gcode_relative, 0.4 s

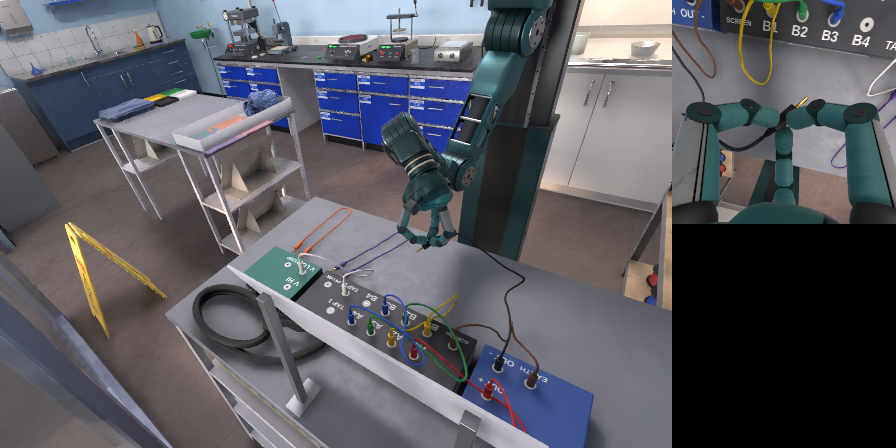R 516 5 1006, 18 16 -97, -36 -91 -22, 11, tips 0 -14 136, 10 6 135, -13 7 137. Base. Camera 1043 224 1503, -59 -54 -60, -59 79 -12

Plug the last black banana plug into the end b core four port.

G91 G1 X29.7 Y-25.9 Z-10.8 A5.4 B6.2 C-12.9 S0.0
M100 (middle) 0.5 -1.0 -0.5
